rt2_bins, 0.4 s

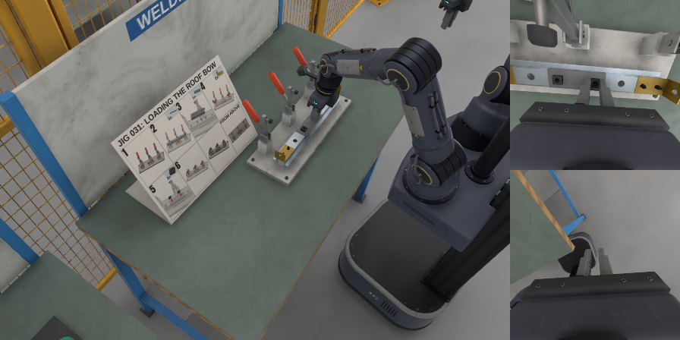R 369 -372 162, 0 0 -100, -22 -98 0, 13. L 458 221 74, 14 3 -99, 20 -98 0, 16. Base. Camera -81 1025 1085, 42 -41 -81, -70 -72 0

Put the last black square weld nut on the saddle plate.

0 128 128 128 128 128 128 224 129 129 130 128 127 128 184 128 128 128
